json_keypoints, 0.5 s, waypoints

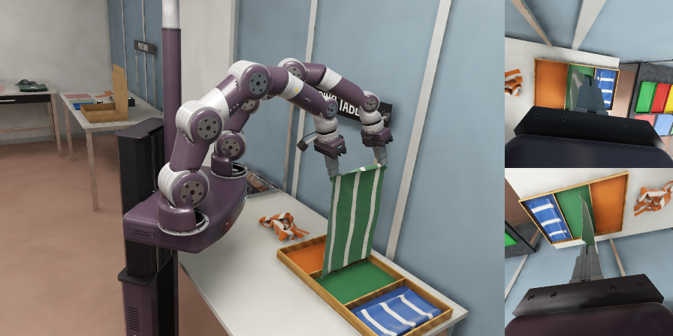R 411 180 450, 23 24 -94, -72 70 0, 2. L 570 351 451, 38 12 -92, 68 -71 19, 2. Base. Camera 434 -992 885, -22 91 -36, 96 26 6
{"right": {"points": [383.2, 151.0, 563.5, 418.6, 172.2, 450.3, 403.0, 187.4, 450.3]}, "left": {"points": [524.6, 336.3, 560.6, 577.8, 343.0, 452.7, 563.0, 358.4, 448.5]}, "base": [0.0, 0.0, 0.000]}

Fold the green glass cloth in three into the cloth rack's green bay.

{"right": {"points": [383.8, 160.4, 561.9, 419.4, 183.1, 449.1, 405.1, 197.1, 449.2]}, "left": {"points": [525.1, 346.0, 559.3, 578.2, 354.7, 451.5, 564.6, 368.8, 447.8]}, "base": [-0.2, 0.1, 0.000]}
